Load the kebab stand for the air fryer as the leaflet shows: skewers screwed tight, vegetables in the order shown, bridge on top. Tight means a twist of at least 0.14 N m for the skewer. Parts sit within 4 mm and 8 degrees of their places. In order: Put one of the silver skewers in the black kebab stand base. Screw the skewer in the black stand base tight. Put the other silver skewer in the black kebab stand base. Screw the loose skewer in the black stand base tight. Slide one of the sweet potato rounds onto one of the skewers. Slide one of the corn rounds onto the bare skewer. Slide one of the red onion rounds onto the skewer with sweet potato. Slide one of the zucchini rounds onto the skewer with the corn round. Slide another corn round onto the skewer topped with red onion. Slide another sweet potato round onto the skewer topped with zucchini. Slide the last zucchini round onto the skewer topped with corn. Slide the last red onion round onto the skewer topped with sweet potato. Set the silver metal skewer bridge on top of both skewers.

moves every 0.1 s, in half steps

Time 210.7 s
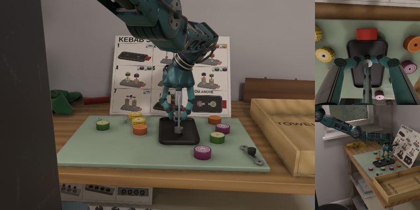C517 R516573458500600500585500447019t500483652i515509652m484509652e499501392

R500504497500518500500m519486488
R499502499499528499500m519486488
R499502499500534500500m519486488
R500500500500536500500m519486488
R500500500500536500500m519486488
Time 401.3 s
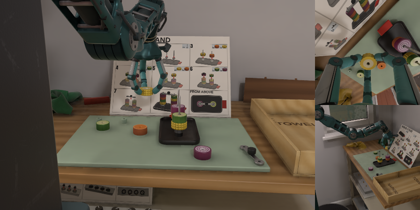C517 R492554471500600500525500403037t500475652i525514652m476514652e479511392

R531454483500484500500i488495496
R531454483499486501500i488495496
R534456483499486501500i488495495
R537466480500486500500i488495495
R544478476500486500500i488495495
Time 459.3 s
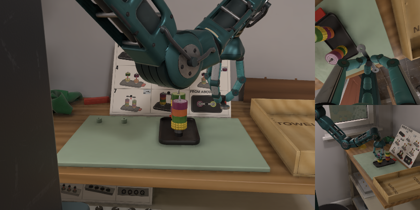C517 R539548426500600500550500413013t500489651i515509653m486508652e505518369

R465472535500504500500t500512494i477490487m523491487
R462482535i477490487m523491486
R460488537i477490487m523491486
R459492538i477490486m523491486
R459494541i477490486m523492486
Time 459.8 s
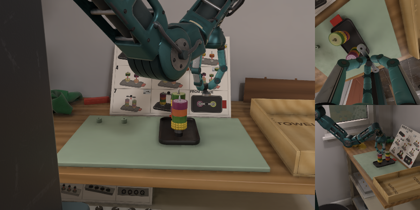C517 R529543436500600500548500412013t500489651i515509653m486508652e501516375

R459498541i477490486m523492486
R460498540i477490487m523492487
R460498537i477490487m523492487
R462496532i476491487m523492487
R465498530i476491487m523492487
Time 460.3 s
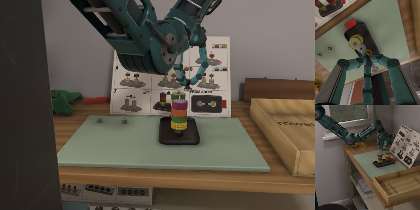C517 R519542446500600500548500412013t500489651i515509652m486508652e496515381

R475504523i476491487m523492487
R486512514i476491487m523492487
R494512506t500511494i476491487m523492486
Ri476491487m524492486
Ri476491487m523493486
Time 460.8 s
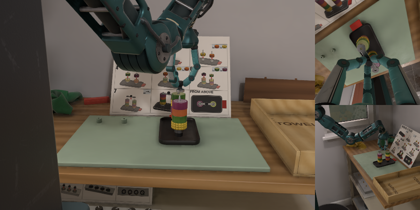C517 R515544449500600500548500412013t500489651i515509652m486508652e494515382

Ri476491486m524493486
Ri476491486m524493486
R499500499i476491486m524493486
Ri476491486m524493486
R499500499i476491486m524493486
R500500497i476491486m524493486
R500502497i476491486m524493486
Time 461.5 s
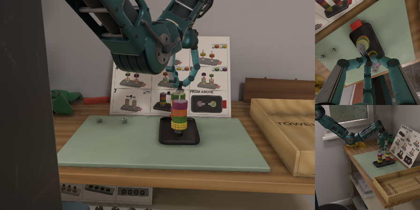C517 R515544449500600500548500412013t500489651i515509652m486508652e493515382

Ri476491486m524493486
R500504500i476491486m524493486
Ri476491486m524493486
R499504499i476491486m524493486
Rt500510495i476491487m524493486
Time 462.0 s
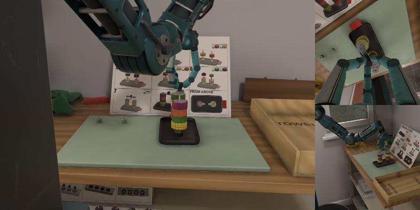C517 R515545448500600500548500412013t500489651i515509652m486508652e493516381

R500504500i476491487m524493486
R500504500i476491487m524493486
R500504500i476491487m524493486
R500502500i476491487m524493486
R500502500i476491487m524493486
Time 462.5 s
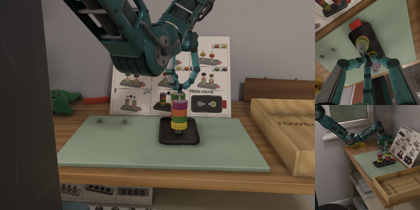C517 R515546448500600500548500412013t500489652i515509652m486508652e493516381

R499504499i476491487m524493486
R499504499i476491487m524493486
Ri476491486m524493486
R500502500i476491486m524494486
R500504500i476492486m525494486
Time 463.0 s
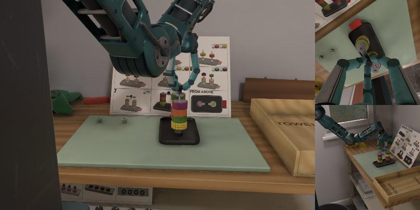C517 R515547448500600500548500412013t500489652i515509652m486508652e493516381

Ri476492486m525494486
R500502500i476492487m525494486
R500502500i476492487m525494486
R500504500t500509495i476492486m525494485
R500504500i476492486m525494485
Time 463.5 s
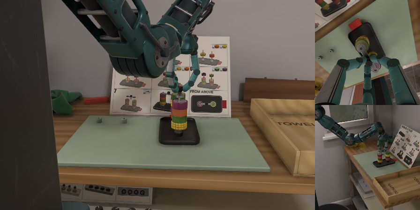C517 R515548448500600500548500412013t500489652i515509652m486508652e493517381

R500504500i476492486m525494485
R500502500i476492487m525494486
R500502500i476492487m525494486
R500502500i476492487m525494486
R500504500i475492487m525494486
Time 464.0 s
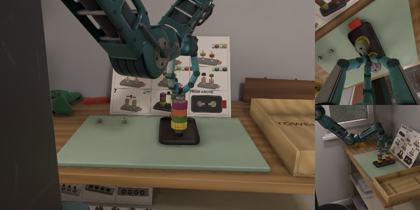C517 R515549448500600500548500412013t500488651i515509652m486508652e493517380

R500504500i475492487m525494486
R500504500i475492487m525494486
Ri475492486m525494485
R500502500i475492486m525494485
R500504500i475492487m525494486
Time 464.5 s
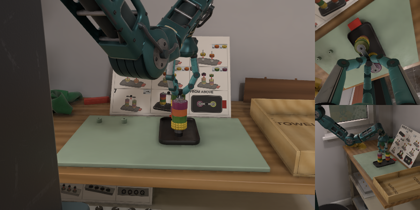C517 R515550448500600500548500412013t500488651i515509652m486508652e493517380

Ri475492487m525494486
R500502500t501509496i475492486m525494486
Ri475492486m525494486
Ri475492486m525494485
Ri475492486m525494485
Ri475492486m525494486
R500502500t501508496i475492486m525494486
Ri475492486m525494485
R501504499i475492486m525494485
Ri475492486m525494485
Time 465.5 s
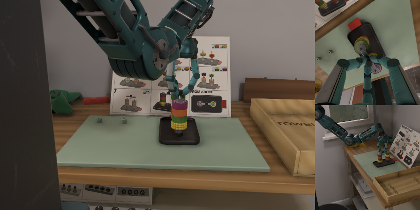C517 R515551448500600500548500412013t500489652i515509652m486508652e492517380

Ri475492486m525494486
Ri475492486m525494486
R500506500i475492486m525494486
Rt501508496i475492486m525494485
R500500500500500500500t501508496i475492486m525494486
Rt501508496i475493486m525494486
Rt501508496i475493486m525494486
Rt501508496i475493486m525494486
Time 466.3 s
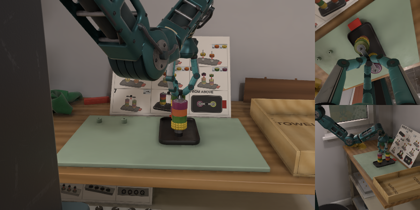C517 R515551448500600501548501412013t500489652i515509652m486508652e492518380

Rt501508496i475493486m525494485
Rt501508496i475493486m525494485
Rt501507497i478491488m521491488
Rt500503498i489497495m511498495
R500500500499500499500t500499500i500500501m499500500
Rt500499500i501500500
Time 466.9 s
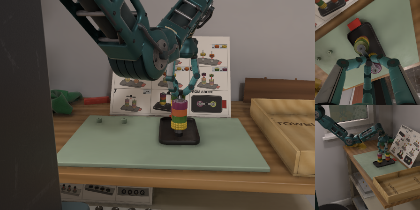C517 R515550448500600500548500412016t500487652i516509653m485509653e492517380

Rt500498500i501501500m499501500
Rt500498500i501501499m499501500
Rt500496500i503502499m497502499
Rt500490500i506504499m494504499
Rt500491501i505503500m495503500
Ri502501501m497502501
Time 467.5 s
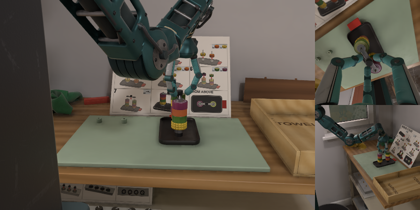C517 R515551448500600500548500412031t500478652i522513652m480512652e492517380

Ri499500500
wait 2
R500496500
R500490500
R501482501
R503478500
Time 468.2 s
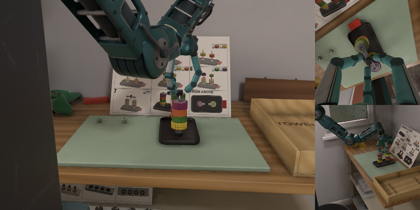C517 R515548448500600500548500412032t500476653i521512652m478512653e493517380

R501474499
R500476500
R499480501
R499486499
R499492499
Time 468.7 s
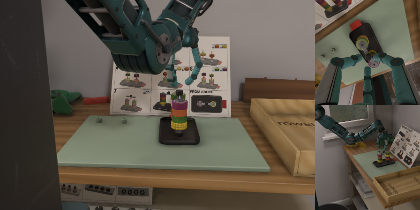C517 R515543448500600500548500412032t500476653i521512652m478512653e493515382

R500496500
hold
hold
R497496500t500497500i502501500m498501500
R496492501t500491500i507504500m493504500
R492488503t500487500i511507500m489506500
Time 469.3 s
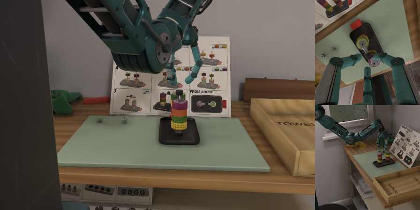C517 R515542448500600500548500412038t500472653i523514652m476514653e493515382

R490484504t500484500i514508500m486508500
R487478504t500483500i516509500m485509500
R484476504t500483500i516509500m484509500
R479476504t500482500i516509500m484509500
R476480504t500482500i516509500m484509500
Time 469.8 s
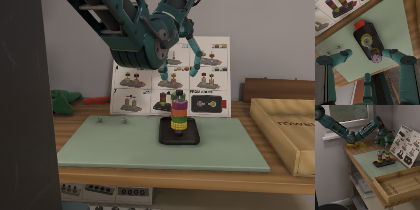C517 R511537449500600500548500412090t500446653i546527653m454526653e492513384

R473484504t500482500i516509500m484509500
R472488503t500484500i516509500m484509500
R470492504499498501500t500482499i516509499m484509499
R469494503i512507499m488507499
R470496504500498500500
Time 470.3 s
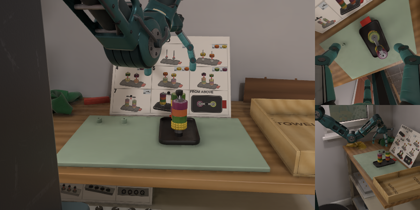C517 R504534450500600499549500413146t500418652i570541652m430541653e489513386

R469496503500498500500t500498500
R469496503
R469494503500498500500
R469496503
R470496504500498500500
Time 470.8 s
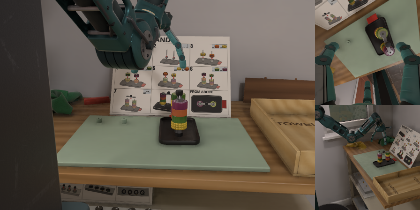C517 R496533451500600500550500413148t500415652i573542652m427542652e485514387

R470496504
R467494504500498500500
R467496504
R467496504500498500500
R469496506
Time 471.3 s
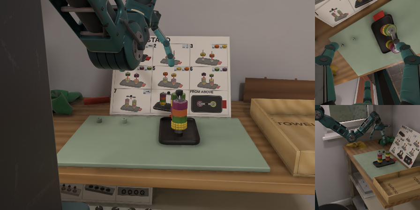C517 R488532452500600500551500414148t500415652i573542652m427542652e481515388

R467494504500498500500
R469494503
R470494501501498501500
R470496501
R473496501500498500500
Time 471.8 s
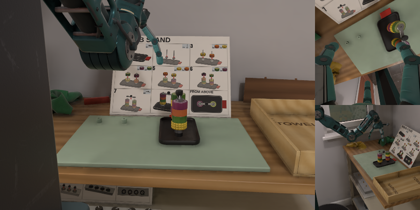C517 R480530453500600500552500415148t500415652i573542652m427542652e477515389

R473498501
R479496501500498500500
R482498501
R487496501
hold
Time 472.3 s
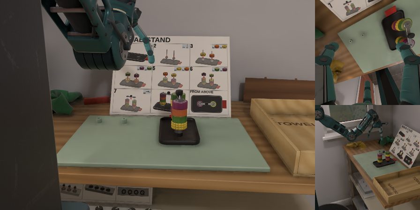C517 R475530454500600500554500416148t500415652i573542652m427542652e474515389

hold
hold
hold
hold
hold
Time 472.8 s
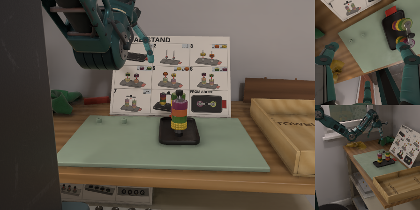C517 R475530454500600500554500416148t500415652i573542652m427542652e474515389

hold
hold
hold
hold
hold
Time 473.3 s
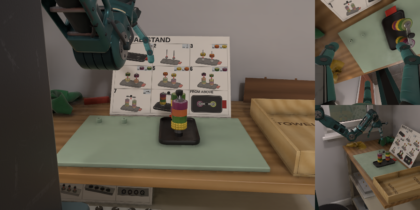C517 R475530454500600500554500416148t500415652i573542652m427542652e474515389

done
